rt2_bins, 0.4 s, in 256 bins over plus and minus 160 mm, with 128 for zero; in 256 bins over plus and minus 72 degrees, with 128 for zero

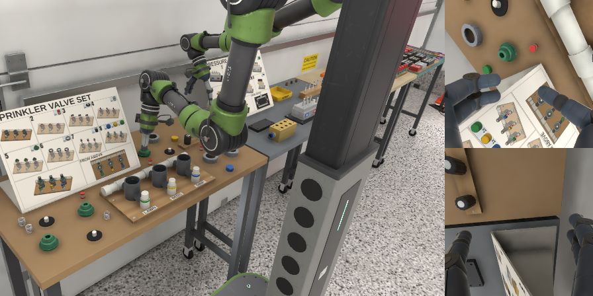R 644 -224 138, 0 0 -100, 100 0 0, 126, tips 0 -75 146, 12 74 147, -12 74 147. L 510 179 118, 42 -17 -89, -67 61 -43, 44, tips 0 32 131, 12 -30 132, -12 -30 132. Camera -433 893 792, 55 -67 -50, -73 -67 11

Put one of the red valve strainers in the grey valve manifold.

0 128 128 128 128 128 128 0 128 128 128 128 128 128 128 128 128 129 119 122 136 133 104 199 128 123 127 128 132 127 128 132 127
